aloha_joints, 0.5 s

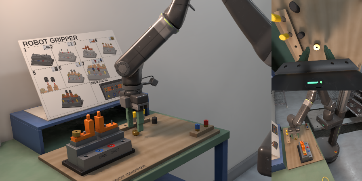R joints -19 50 81 0 48 -50, 587 114 908, 0 0 -100, -93 36 0, 50. Torso joints 515. Base. Camera -28 998 1308, 55 -80 -25, -83 -55 -6
[-0.334, 0.877, 1.420, 0.001, 0.846, -0.871, 0.45, 0.515, 0.000, 0.000, 0.000]

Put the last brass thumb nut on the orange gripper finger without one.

[-0.332, 0.892, 1.421, 0.000, 0.832, -0.897, 0.45, 0.515, 0.000, 0.000, 0.000]
